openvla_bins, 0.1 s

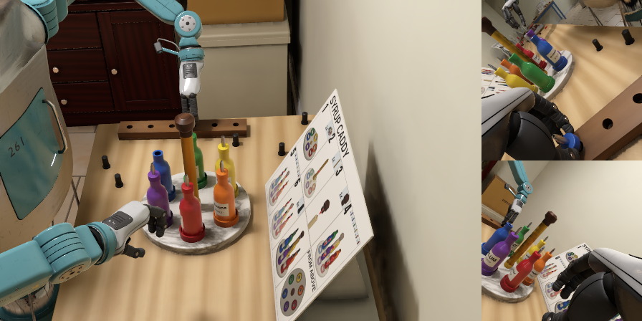R -164 140 1145, 27 48 83, 54 -79 29, 30, tips 15 24 124, 24 69 125, 6 69 125. L -123 -116 1663, 8 79 61, -6 -61 79, 16, tips 15 -29 124, 24 -60 125, 6 -59 125. Base. Camera 1026, -4 -77 -64

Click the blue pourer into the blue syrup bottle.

128 128 128 128 128 128 80 128 128 128 128 128 128 128 128 128 128 125 123 128 128 128 3 128 128 128 128 128 128 128 128 128 128 128 128
